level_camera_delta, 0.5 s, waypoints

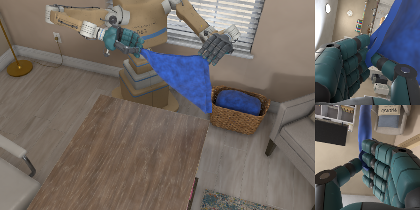R -101 932 1264, 94 27 -21, 16 18 97, 0, tips 0 -22 177, 43 -1 182, 14 -1 182, -14 -1 182, -43 -1 182. L 252 936 1188, -59 0 -81, -21 96 16, 0, tips 0 18 180, 43 -5 184, 14 -5 184, -14 -5 184, -43 -5 184. Camera 2145, 0 73 68, 100 0 0

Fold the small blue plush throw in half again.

R500500500500500500500t500513495i500494497m500494497r500494497l500494497 L508499497t500494498i500503499m500503499r500503499l500503499
